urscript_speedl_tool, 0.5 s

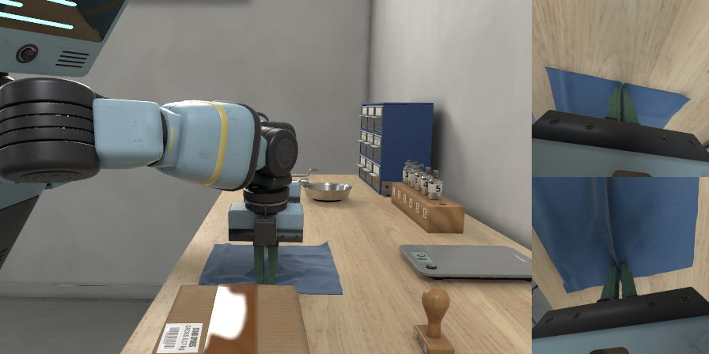R 2 271 733, 0 99 11, 100 0 -4, 7. L 14 272 949, -1 99 -10, 100 0 -4, 3. Camera 286, 0 15 99, 100 -1 0

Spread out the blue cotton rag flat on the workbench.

speedl(in_tool([0.020, 0.052, -0.129, 0.00, 0.00, -0.01]), a=5) # right
rq_move(242) # right
speedl(in_tool([-0.006, 0.049, -0.131, 0.00, 0.01, -0.02]), a=5) # left
rq_move(242) # left
